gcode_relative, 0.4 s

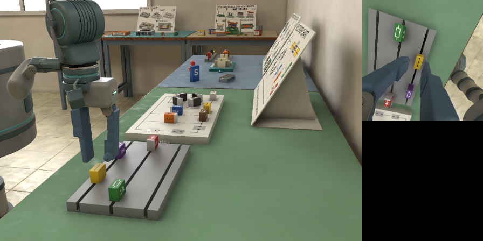R 280 -404 72, 0 0 -100, -84 54 0, 32. Base. Camera 221 -1076 356, 33 89 -32, 94 -35 -2

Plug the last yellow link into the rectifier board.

G91 G1 X-0.8 Y-2.5 Z-18.3
